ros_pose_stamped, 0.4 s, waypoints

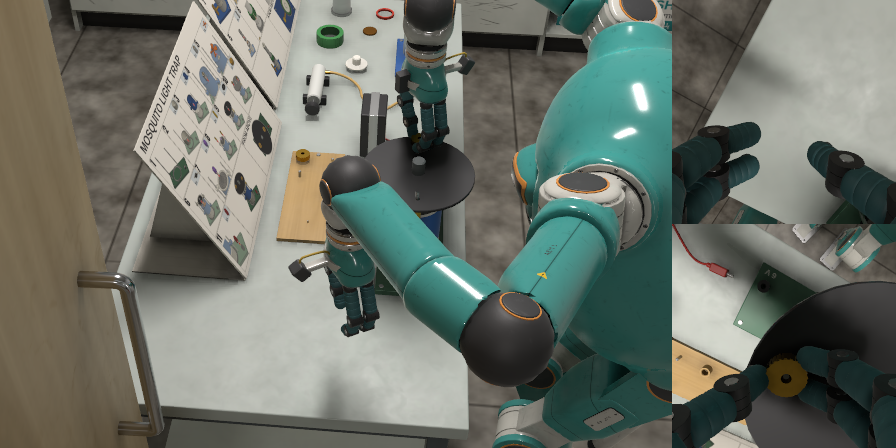R 343 20 215, 0 -1 -100, -72 70 0, 17, tips 0 -18 145, 12 16 147, -12 16 147. L 352 349 151, 0 0 -100, 68 -74 0, 30, tips 0 24 145, 12 -23 146, -12 -23 146. Base. Camera 102 1163 1140, 23 -68 -69, -95 -32 1
right_pose: {position: {x: 0.3430, y: 0.0200, z: 0.2153}, orientation: {x: 0.389, y: -0.921, z: 0.002, w: 0.002}}
right_gripper: {position: 0.0166}
right_thumb: {thumb_x: 0.0000, thumb_y: -0.0177, thumb_z: 0.1451}
right_index: {index_x: 0.0115, index_y: 0.0162, index_z: 0.1469}
right_middle: {middle_x: -0.0115, middle_y: 0.0158, middle_z: 0.1466}
left_pose: {position: {x: 0.3522, y: 0.3489, z: 0.1507}, orientation: {x: -0.932, y: -0.362, z: 0.001, w: 0.002}}
left_gripper: {position: 0.0295}
left_thumb: {thumb_x: 0.0000, thumb_y: 0.0237, thumb_z: 0.1453}
left_index: {index_x: 0.0115, index_y: -0.0226, index_z: 0.1465}
left_middle: {middle_x: -0.0115, middle_y: -0.0232, middle_z: 0.1462}
base: {forward: 0.0000, left: 0.0000, turn_left: 0.000}

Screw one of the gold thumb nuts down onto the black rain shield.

right_pose: {position: {x: 0.3411, y: 0.0194, z: 0.2173}, orientation: {x: -0.046, y: -0.999, z: -0.001, w: 0.000}}
right_gripper: {position: 0.0016}
right_thumb: {thumb_x: 0.0000, thumb_y: -0.0058, thumb_z: 0.1402}
right_index: {index_x: 0.0115, index_y: 0.0064, index_z: 0.1430}
right_middle: {middle_x: -0.0115, middle_y: 0.0065, middle_z: 0.1426}
left_pose: {position: {x: 0.3521, y: 0.3482, z: 0.1517}, orientation: {x: -0.932, y: -0.362, z: 0.001, w: 0.000}}
left_gripper: {position: 0.0288}
left_thumb: {thumb_x: 0.0000, thumb_y: 0.0236, thumb_z: 0.1452}
left_index: {index_x: 0.0115, index_y: -0.0230, index_z: 0.1464}
left_middle: {middle_x: -0.0115, middle_y: -0.0233, middle_z: 0.1461}
base: {forward: -0.0004, left: -0.0002, turn_left: 0.000}
